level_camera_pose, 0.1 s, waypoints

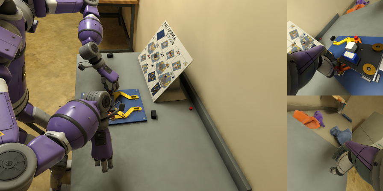R -68 646 316, 0 100 0, 22 0 -98, 28, tips 15 25 124, 24 68 125, 6 69 125, -10 40 66. L -106 687 718, 0 100 1, -95 0 31, 7, tips 15 -34 124, 23 -57 126, 7 -56 125, -10 -43 56. Base. Camera 1575, 7 70 71, 100 -10 0
R483661329500600500522500402028t500500500i500500500m500500500r500500500 L473672430500600501405500531007t500500500i500500500m500500500r500500500 B500500500

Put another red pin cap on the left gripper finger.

R483661329500600500523500403027i500499500 L473673430500600500405500531000t503477491i498513494m499510495r500501500
